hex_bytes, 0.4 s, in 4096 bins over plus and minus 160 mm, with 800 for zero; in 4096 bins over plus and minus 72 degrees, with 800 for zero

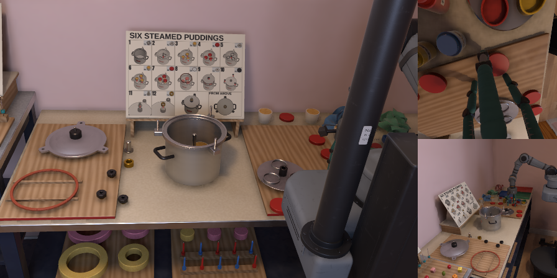R 482 837 1128, 1 100 0, 53 0 -85, 80. Base. Camera 864, 4 54 84, 100 -7 0

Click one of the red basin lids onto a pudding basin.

80180083F800800800600800800800
